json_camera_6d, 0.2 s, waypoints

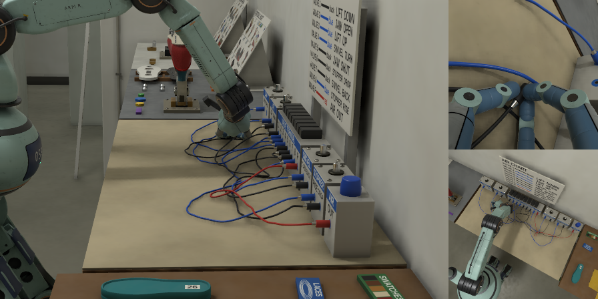R 28 -47 2146, 1 33 94, 90 -40 13, 8, tips 0 -13 146, 7 4 144, -9 11 145. Base. Camera 1344, 2 -96 -28
{"arm": {"position": [0.028, -0.047, 2.146], "rotation": [-0.425, -0.851, 0.307, 0.905, -0.404, 0.133], "gripper": 0.008, "thumb": [0.000, -0.013, 0.146], "index": [0.007, 0.004, 0.144], "middle": [-0.009, 0.011, 0.145]}, "base": [0.000, 0.000, 0.000]}

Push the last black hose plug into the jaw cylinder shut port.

{"arm": {"position": [0.028, -0.047, 2.147], "rotation": [-0.416, -0.856, 0.308, 0.909, -0.397, 0.125], "gripper": 0.000, "thumb": [0.000, -0.010, 0.145], "index": [0.007, 0.004, 0.144], "middle": [-0.007, 0.004, 0.143]}, "base": [0.000, -0.001, 0.000]}
